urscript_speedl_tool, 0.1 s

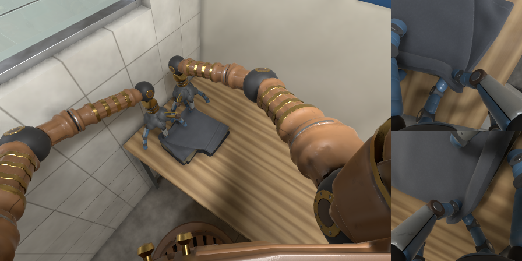R -29 845 677, 19 97 -14, -51 22 83, 4, tips 0 1 176, 116 0 177, -3 25 176, -116 0 177. L -154 847 514, 19 97 -15, 50 -23 -83, 4, tips 0 -1 176, 115 0 177, 7 -24 176, -116 0 177. Base. Head -15 57. Camera 1730, 0 84 54, 100 0 0

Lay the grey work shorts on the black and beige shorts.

speedl(in_tool([-0.003, -0.004, 0.003, 0.00, 0.00, 0.00]), a=5) # right
rq_move(255) # right
set_thumb([0.000, 0.000, 0.000]) # right
set_index([0.000, 0.000, 0.000]) # right
set_middle([0.000, 0.000, 0.000]) # right
set_ring([0.000, 0.000, 0.000]) # right
speedl(in_tool([0.001, 0.002, 0.004, 0.00, 0.00, 0.00]), a=5) # left
rq_move(255) # left
set_thumb([0.000, 0.000, 0.000]) # left
set_index([0.000, 0.000, 0.000]) # left
set_middle([0.000, 0.000, 0.000]) # left
set_ring([0.000, 0.000, 0.000]) # left
set_base([0.000, 0.000, 0.00])
set_head([0.00, 0.00])
